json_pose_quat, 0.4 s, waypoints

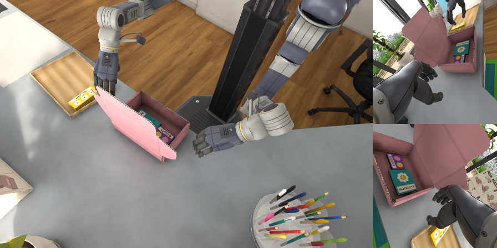R 524 -228 870, 7 -7 -100, 77 63 1, 46, tips 16 18 124, 21 77 125, 4 81 125, -13 81 122, -27 82 109. L 478 187 901, 10 -10 -99, -69 71 -14, 45, tips 15 -17 125, 21 -77 126, 4 -77 125, -12 -77 121, -28 -79 109. Base. Camera 808 282 1554, -45 -26 -86, -65 75 11
{"right": {"position": [0.524, -0.228, 0.870], "rotation": [0.045, 0.428, 0.903, -0.017], "gripper": 0.046, "thumb": [0.016, 0.018, 0.124], "index": [0.021, 0.077, 0.125], "middle": [0.004, 0.081, 0.125], "ring": [-0.013, 0.081, 0.122], "little": [-0.027, 0.082, 0.109]}, "left": {"position": [0.478, 0.187, 0.901], "rotation": [0.027, -0.377, 0.923, -0.065], "gripper": 0.045, "thumb": [0.015, -0.017, 0.125], "index": [0.021, -0.077, 0.126], "middle": [0.004, -0.077, 0.125], "ring": [-0.012, -0.077, 0.121], "little": [-0.028, -0.079, 0.109]}, "base": [0.000, 0.000, 0.000]}

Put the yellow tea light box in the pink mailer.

{"right": {"position": [0.549, -0.295, 0.862], "rotation": [0.083, 0.226, 0.971, -0.013], "gripper": 0.051, "thumb": [0.015, 0.014, 0.124], "index": [0.021, 0.080, 0.125], "middle": [0.004, 0.080, 0.125], "little": [-0.027, 0.083, 0.109]}, "left": {"index": [0.021, -0.077, 0.125]}}
